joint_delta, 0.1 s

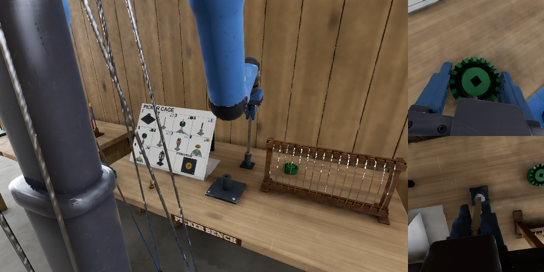R joints -4 16 90 -2 -89 7, 598 -189 997, 31 -2 -95, -5 -100 0, 16. L joints 74 -1 56 40 -86 -135, 269 358 771, 51 -54 -67, -73 -69 0, 64. Torso joints 831. Base. Camera -331 -381 1309, 84 38 -40, 40 -92 -3

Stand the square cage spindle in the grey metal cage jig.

R499500500500500501484 L499500502501499502460
